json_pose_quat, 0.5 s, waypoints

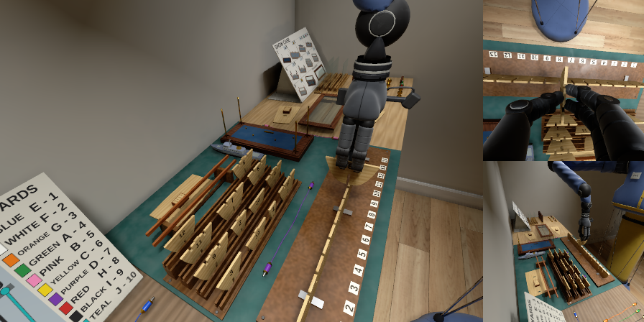R 522 -130 168, 3 10 -99, 19 98 11, 0, tips 0 -10 175, 15 11 178, -15 11 178. Base. Camera 571 337 509, 34 -73 -59, -93 -34 -12
{"arm": {"position": [0.522, -0.130, 0.168], "rotation": [0.008, 0.097, 0.994, 0.053], "gripper": 0.000, "thumb": [0.000, -0.010, 0.175], "index": [0.015, 0.011, 0.178], "middle": [-0.015, 0.011, 0.178]}, "base": [0.000, 0.000, 0.000]}

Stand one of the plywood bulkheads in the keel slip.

{"arm": {"position": [0.520, -0.131, 0.158], "rotation": [0.007, 0.101, 0.993, 0.053], "thumb": [0.000, 0.012, 0.163], "index": [0.015, -0.009, 0.169], "middle": [-0.015, -0.009, 0.169]}}
